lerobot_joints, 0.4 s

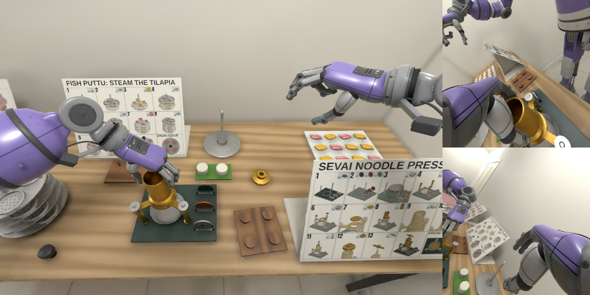R joints 33 59 -10 119 90 -51 -19, 449 -183 362, 32 39 -86, 56 66 50, 60, tips 15 10 124, 24 85 125, 7 85 125, -10 40 66. L joints 57 57 -56 106 97 -71 -57, 373 168 185, -1 1 -100, 8 100 1, 66, tips 15 -6 125, 24 -87 126, 6 -86 126, -10 -41 60. Torso joints 527. Base. Head 0 48. Camera 97 0 622, 67 0 -74, 0 -100 0
{"right_j1.pos": 32.7, "right_j2.pos": 59.2, "right_j3.pos": -9.8, "right_j4.pos": 119.1, "right_j5.pos": 90.2, "right_j6.pos": -51.5, "right_j7.pos": -18.8, "right_grip.pos": 62, "right_thumb_x.pos": 15.1, "right_thumb_y.pos": 9.7, "right_thumb_z.pos": 124.4, "right_index_x.pos": 23.9, "right_index_y.pos": 84.6, "right_index_z.pos": 125.5, "right_middle_x.pos": 6.5, "right_middle_y.pos": 84.6, "right_middle_z.pos": 125.4, "right_ring_x.pos": -10.0, "right_ring_y.pos": 40.0, "right_ring_z.pos": 66.0, "left_j1.pos": 56.7, "left_j2.pos": 56.9, "left_j3.pos": -55.8, "left_j4.pos": 106.3, "left_j5.pos": 97.5, "left_j6.pos": -70.9, "left_j7.pos": -56.9, "left_grip.pos": 68, "left_thumb_x.pos": 14.8, "left_thumb_y.pos": -5.8, "left_thumb_z.pos": 124.5, "left_index_x.pos": 23.9, "left_index_y.pos": -87.0, "left_index_z.pos": 125.5, "left_middle_x.pos": 5.9, "left_middle_y.pos": -86.0, "left_middle_z.pos": 125.8, "left_ring_x.pos": -9.9, "left_ring_y.pos": -41.3, "left_ring_z.pos": 60.5, "t1.pos": 527.3, "forward.pos": 0.0, "left.pos": 0.0, "turn_left.pos": 0.0, "pan.pos": 0.0, "tilt.pos": 48.0}

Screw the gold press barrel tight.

{"right_j1.pos": 32.8, "right_j2.pos": 59.2, "right_j3.pos": -9.9, "right_j4.pos": 119.0, "right_j5.pos": 90.1, "right_j6.pos": -51.5, "right_j7.pos": -18.8, "right_grip.pos": 62, "right_thumb_x.pos": 15.0, "right_thumb_y.pos": 9.7, "right_thumb_z.pos": 124.4, "right_index_x.pos": 23.9, "right_index_y.pos": 84.8, "right_index_z.pos": 125.5, "right_middle_x.pos": 6.6, "right_middle_y.pos": 84.7, "right_middle_z.pos": 125.4, "right_ring_x.pos": -10.0, "right_ring_y.pos": 40.3, "right_ring_z.pos": 65.7, "left_j1.pos": 47.9, "left_j2.pos": 65.6, "left_j3.pos": -54.1, "left_j4.pos": 124.9, "left_j5.pos": 63.2, "left_j6.pos": -53.5, "left_j7.pos": 5.3, "left_grip.pos": 68, "left_thumb_x.pos": 14.6, "left_thumb_y.pos": -6.3, "left_thumb_z.pos": 124.5, "left_index_x.pos": 23.9, "left_index_y.pos": -86.4, "left_index_z.pos": 125.5, "left_middle_x.pos": 5.9, "left_middle_y.pos": -86.0, "left_middle_z.pos": 125.8, "left_ring_x.pos": -9.9, "left_ring_y.pos": -40.3, "left_ring_z.pos": 65.5, "t1.pos": 527.3, "forward.pos": 0.0, "left.pos": -0.1, "turn_left.pos": 0.0, "pan.pos": 0.0, "tilt.pos": 48.0}
